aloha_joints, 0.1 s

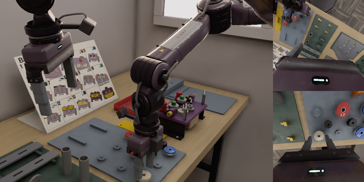R joints 84 -9 -116 72 -64 1 -7, 420 95 42, 0 0 -100, -1 -100 0, 47. L joints 132 43 -137 90 -70 37 152, 523 287 304, -4 -14 -99, -36 92 -12, 110. Torso joints 850. Base. Camera 85 652 541, 51 -77 -38, -82 -57 3
[2.303, 0.747, -2.388, 1.575, -1.226, 0.640, 2.660, 1.00, 1.458, -0.161, -2.024, 1.258, -1.121, 0.020, -0.115, 0.43, 0.850, 0.000, 0.000, 0.000]

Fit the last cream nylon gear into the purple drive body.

[2.303, 0.746, -2.388, 1.575, -1.227, 0.640, 2.660, 1.00, 1.458, -0.158, -2.024, 1.262, -1.120, 0.019, -0.116, 0.43, 0.850, 0.000, 0.000, 0.000]
